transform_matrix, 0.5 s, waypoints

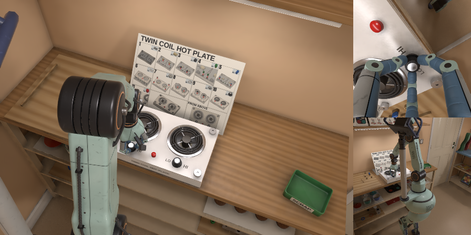R 322 91 84, 0 1 -100, -39 92 1, 24, tips 0 -18 147, 16 10 147, -20 12 147. Base. Camera -177 -218 1030, 57 17 -80, 35 -94 5
matrix: -0.922 -0.387 0.003 0.322 -0.387 0.922 0.010 0.091 -0.006 0.008 -1.000 0.084; gripper: 0.024; thumb: 0.000 -0.018 0.147; index: 0.016 0.010 0.147; middle: -0.020 0.012 0.147
base: 0.000 0.000 0.000

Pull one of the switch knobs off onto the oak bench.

matrix: -0.922 -0.387 0.003 0.322 -0.387 0.922 0.010 0.092 -0.006 0.008 -1.000 0.091; gripper: 0.007; thumb: 0.000 -0.006 0.140; index: 0.002 0.002 0.138; middle: 0.000 0.001 0.137
